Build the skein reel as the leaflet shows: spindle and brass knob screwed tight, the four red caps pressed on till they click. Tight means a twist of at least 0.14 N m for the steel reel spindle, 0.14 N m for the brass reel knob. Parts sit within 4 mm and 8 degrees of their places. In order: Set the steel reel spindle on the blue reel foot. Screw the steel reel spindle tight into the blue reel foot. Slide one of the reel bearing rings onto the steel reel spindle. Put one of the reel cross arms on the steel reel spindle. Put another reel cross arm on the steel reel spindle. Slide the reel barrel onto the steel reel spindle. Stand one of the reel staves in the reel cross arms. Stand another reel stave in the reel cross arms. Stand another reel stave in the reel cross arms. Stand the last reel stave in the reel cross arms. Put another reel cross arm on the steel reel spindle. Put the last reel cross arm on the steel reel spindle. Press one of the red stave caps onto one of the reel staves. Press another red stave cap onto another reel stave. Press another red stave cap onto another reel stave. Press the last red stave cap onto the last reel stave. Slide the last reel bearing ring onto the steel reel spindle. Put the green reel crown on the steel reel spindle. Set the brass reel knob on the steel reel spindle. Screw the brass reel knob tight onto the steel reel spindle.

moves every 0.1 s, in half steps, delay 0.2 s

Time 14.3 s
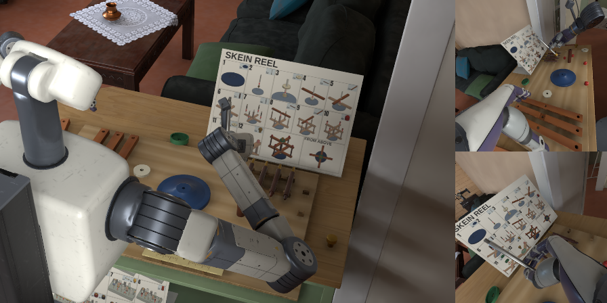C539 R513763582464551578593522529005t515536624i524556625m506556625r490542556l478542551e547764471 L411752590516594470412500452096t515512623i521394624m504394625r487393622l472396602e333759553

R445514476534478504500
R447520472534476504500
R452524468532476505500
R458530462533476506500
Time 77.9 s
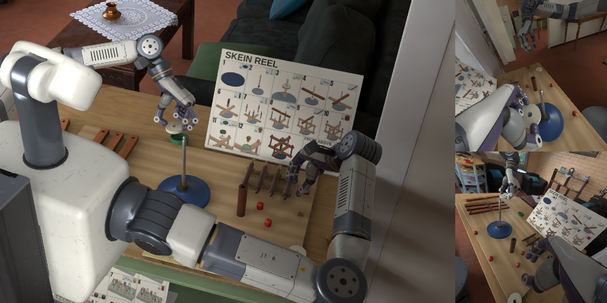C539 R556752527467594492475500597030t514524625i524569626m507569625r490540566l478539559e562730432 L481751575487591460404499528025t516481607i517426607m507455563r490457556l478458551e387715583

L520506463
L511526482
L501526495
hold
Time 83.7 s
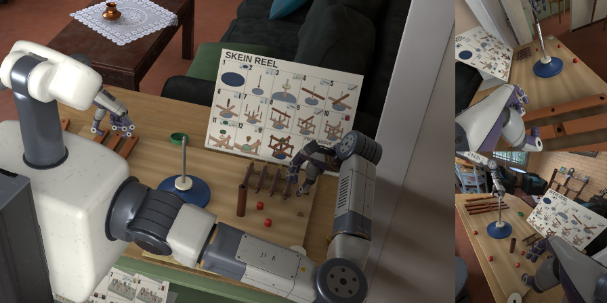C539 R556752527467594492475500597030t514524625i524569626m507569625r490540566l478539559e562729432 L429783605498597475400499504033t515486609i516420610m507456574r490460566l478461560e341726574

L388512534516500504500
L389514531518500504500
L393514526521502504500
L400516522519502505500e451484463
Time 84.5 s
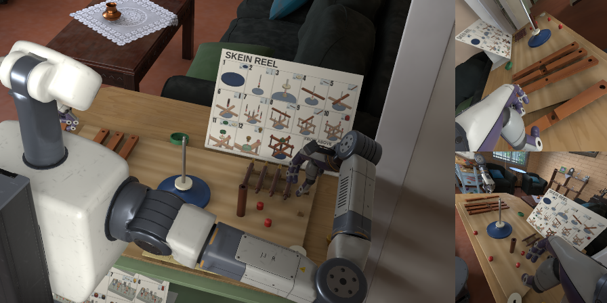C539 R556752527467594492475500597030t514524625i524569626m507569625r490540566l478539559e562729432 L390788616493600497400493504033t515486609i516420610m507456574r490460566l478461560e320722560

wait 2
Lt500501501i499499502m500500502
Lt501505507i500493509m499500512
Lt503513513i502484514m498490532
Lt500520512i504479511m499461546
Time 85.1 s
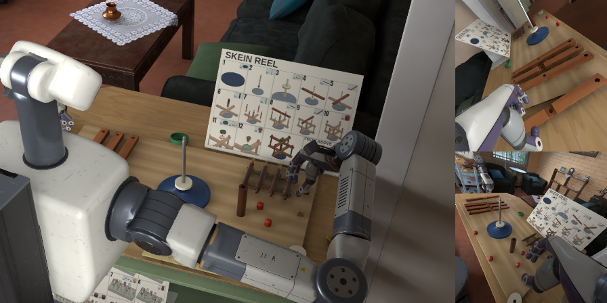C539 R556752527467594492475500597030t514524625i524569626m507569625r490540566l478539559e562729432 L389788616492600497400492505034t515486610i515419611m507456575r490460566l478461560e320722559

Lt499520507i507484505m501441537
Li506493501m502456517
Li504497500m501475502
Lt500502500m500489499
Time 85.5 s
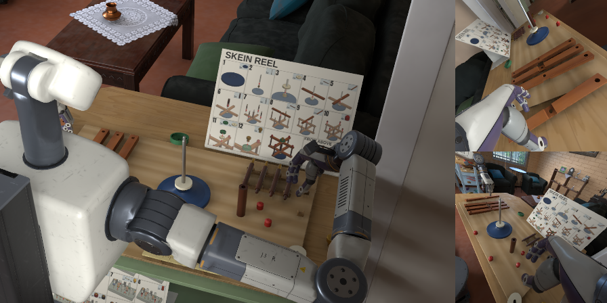C539 R556752527467594492475500597030t514524625i524569626m507569625r490540566l478539559e562729432 L389788616492600497400492505092t516509624i521395624m506410626r490460566l478461560e320722559

hold
Lm500497500
hold
L501506502t499486502i500512501m500512500
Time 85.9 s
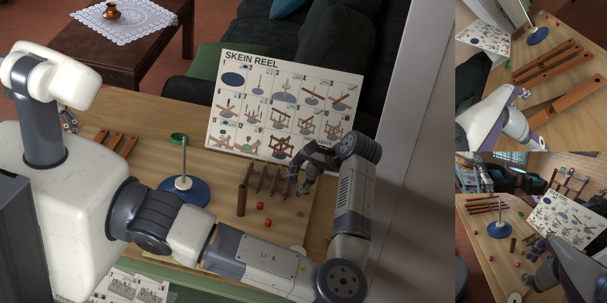C539 R556752527467594492475500597030t514524625i524569626m507569625r490540566l478539559e562729432 L389788616492600497400492505096t516513623i523396625m506394625r490460566l478461560e320722559

L502514503
L503522505t500487501i500511500m500511500
L503524505t500493500i501509499m500512500
L502524503502500499500i501510500m500512500
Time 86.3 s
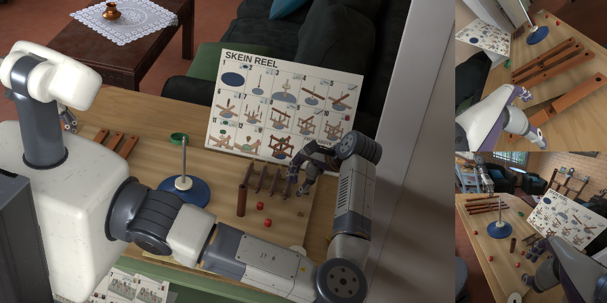C539 R556752527467594492475500597030t514524625i524569626m507569625r490540566l478539559e562729432 L389791616492600497400492505078t515500625i523408626m506405625r490460566l478461560e320723560

L502526503i500511500m500512500
L501530502t500498498i500512500m500512500
L501530502t500492500i500512500m500512500
L500526500t500489500i500506500m500505500
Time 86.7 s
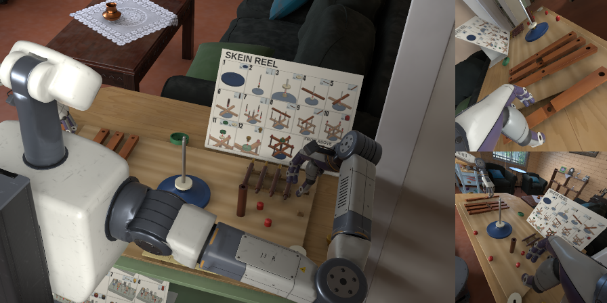C539 R556752527467594492475500597030t514524625i524569626m507569625r490540566l478539559e562729432 L389796617493600498400493505059t515495625i524422626m506421626r490460566l478461560e322725561

Lt500489500i500504500m500504500
Lt500490500
Lt500498499i500503499m500503499
Lt501491498i499509498m500508498r500500498l501500498
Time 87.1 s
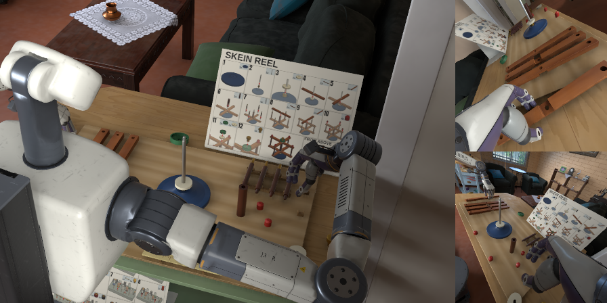C539 R556752527467594492475500597030t514524625i524569626m507569625r490540566l478539559e562729432 L390799617493600498400493505039t515482625i524429626m506428626r490460566l478461560e322727561

Lt500495500i500505500m500505500r499500500l501500500
Lm500504501r500500501
Lt499498501i500496501m500503501r500500501l500500501
Lt500496500m500505500
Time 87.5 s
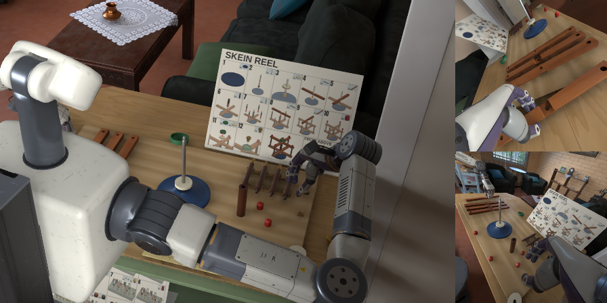C539 R556752527467594492475500597030t514524625i524569626m507569625r490540566l478539559e562729432 L389799617493600498400493505027t515476624i524435625m506434625r490460566l479461559e322727561

Lt500494500m500505500
Lt501491498i500505499m500504498r500500499
Lt502480494i499512497m500509495r500500497l500500498
Lt503470489i498516495m499515492l501500497
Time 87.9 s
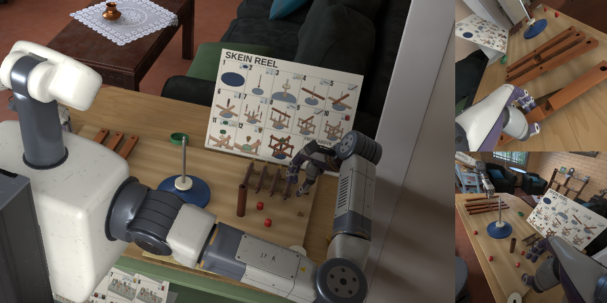C539 R556752527467594492475500597030t514524625i524569626m507569625r490540566l478539559e562729432 L390799617493600498400493505025t515474625i523433625m506436626r490460566l479461560e322727561

Lm499516492r500500497
Lt503471489i498515495m499517492r500500497l501499497
Lr500500497
Lr500500497l500500498
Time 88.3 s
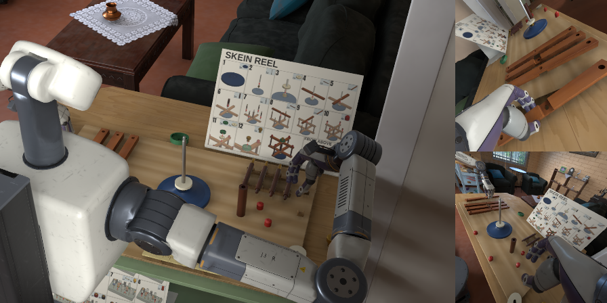C539 R556752527467594492475500597030t514524625i524569626m507569625r490540566l478539559e562729432 L389799617493600498400493505021t515472624i523436625m506436625r490460562l479461556e322727561

L500498500r500500497l500500498
L500486500
L506472499r500499498l500499498
L525458488502498499500
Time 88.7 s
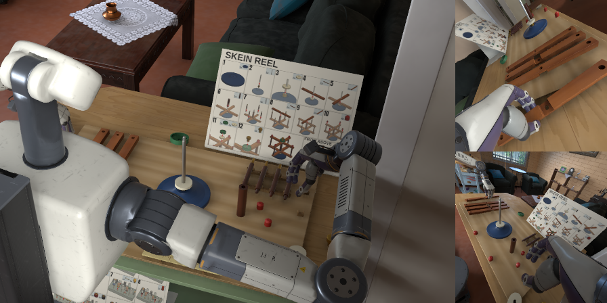C539 R556752527467594492475500597030t514524625i524569626m507569625r490540566l478539559e562729432 L389799617493600498400493505021t515472624i523436625m506436625r490460559l479460553e322726561

L549452477502496499500
L574446465502496499500t502472489r500499498l500499499e504482507
L591444458501496497500e513482515
L601442454501496497500
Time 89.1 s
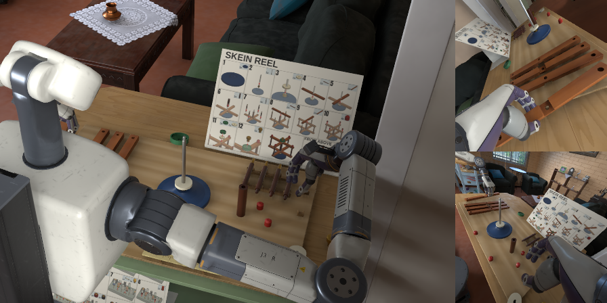C539 R556752527467594492475500597030t514524625i524569626m507569625r490540566l478539559e562729432 L398790613493600499400493503021t516472624i523436625m506436625r490459557l478459552e322724561

L599444455501494497500r499498499l500500499
L597442456501494497500
L594444456501496497500
L594444456501496497500e541484532
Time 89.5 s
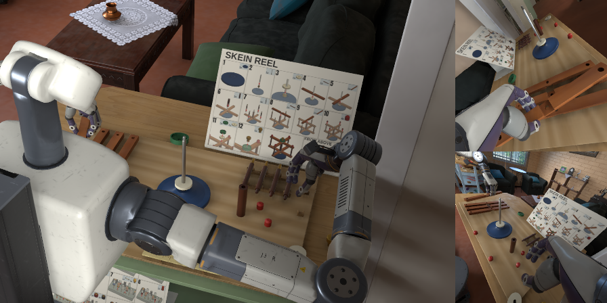C539 R556752527467594492475500597030t514524625i524569626m507569625r490540566l478539559e562729432 L417778604495600500400495499020t516471624i523436625m506436625r490457556l478458551e326721565

L594446456501496497500
L597444456501496497500
L600442457501496497500
L599440460501496497500
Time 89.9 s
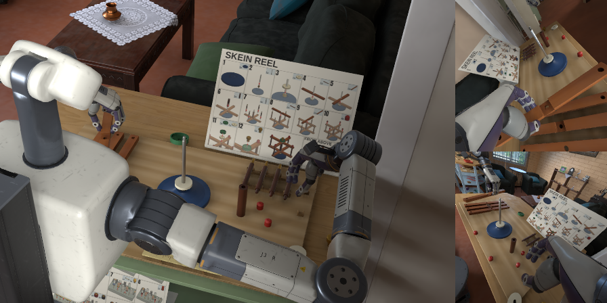C539 R556752527467594492475500597030t514524625i524569626m507569625r490540566l478539559e562729432 L436767596496600500400496496020t516471624i523436625m506436625r490457556l478458551e336719572

L601438459501496497500e584468538
L598440458499496498500
L598442458499496498500
L601444459501496497500
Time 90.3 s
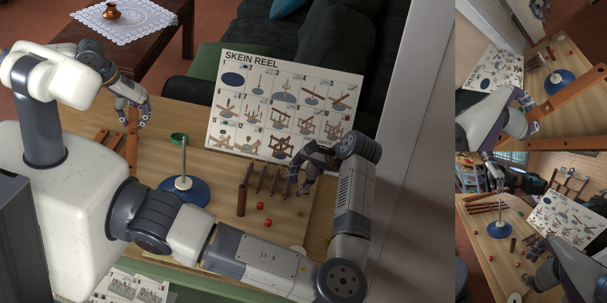C539 R556752527467594492475500597030t514524625i524569626m507569625r490540566l478539559e562729432 L456756588497600501400497494020t516471624i523436625m506436625r490457556l478458551e352713580

L600448462501496497500
L596454462501496497500e594466511
L586464465498496497500
L563488473499496498500
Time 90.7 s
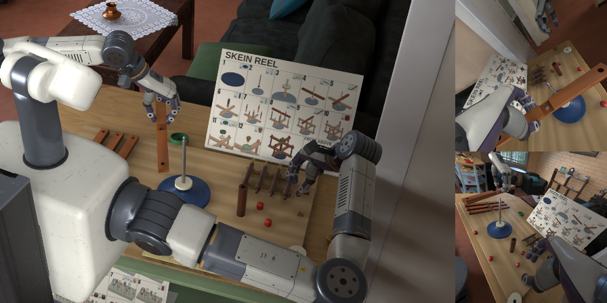C539 R556752527467594491475500597030t514524625i524569626m507569625r490540566l478539559e562729432 L476745580499600500400499491020t516471624i523436625m506436625r490457556l478458551e371708583

L539508484
L518512495
hold
hold
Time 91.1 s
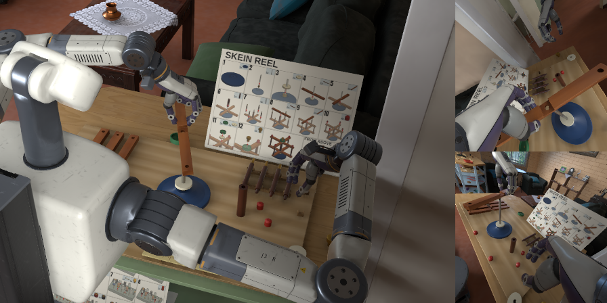C539 R556752527467594492475500597030t514524625i524569626m507569625r490540566l478539559e562729432 L486745576499600500401499489020t516472624i523436625m506436625r490457556l478458551e380706584

L499500498t501472489
hold
hold
L502500499497500502500
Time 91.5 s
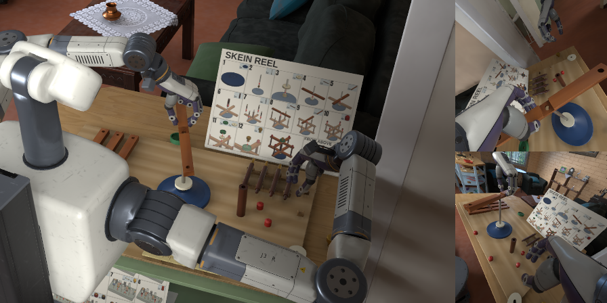C539 R556752527467594492475500597030t514524625i524569626m507569625r490540566l478539559e562729432 L486745576499600500401499489020t515472624i523436625m506436625r490457556l478458551e380706584

L502500496496500505500
L502500496494500506500
L503500498494500506500
L503500498494500506500
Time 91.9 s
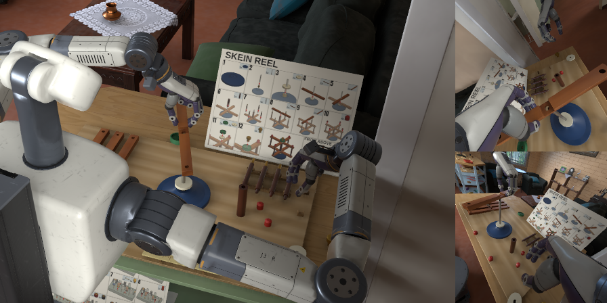C539 R556752527467594492475500597030t514524625i524569626m507569625r490540566l478539559e562729432 L486745575497600498401497489020t515472624i523436625m506436625r490457556l478458551e382706584

L502502499495500507500
L502502499495500507500
L503504498
L502510499
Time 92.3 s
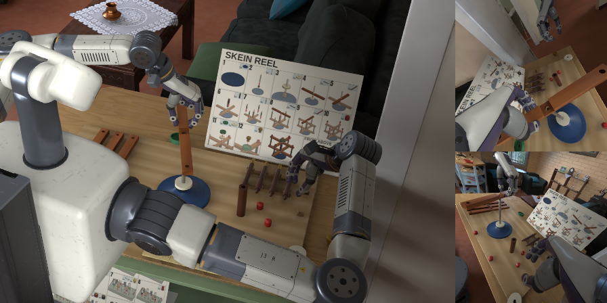C539 R556752527467594492475500597030t514524625i524569626m507569625r490540566l478539559e562729432 L486745575492600494401492489020t515472624i523436625m506436625r490457556l478458551e384706584

L499522498
L499534498
L498552497498500501500
L498572497e497532502
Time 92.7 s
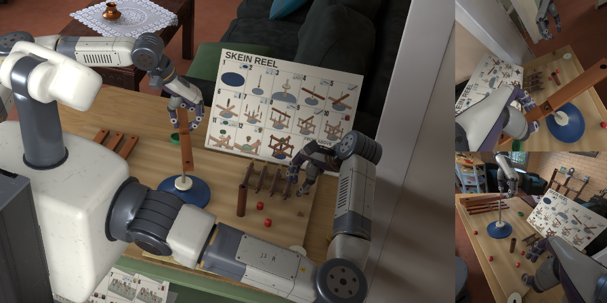C539 R556752527467594492475500597030t514524625i524569626m507569625r490540566l478539559e562729432 L486749575492599493401491489020t514472624i523436625m506436625r490457556l478458551e385708584

L499586498t504471489i499513496e496538500
L497598499e497546499
L502594503t504482492i499506498m500507498e499546498
L495608499t503487495m500506499e501548497
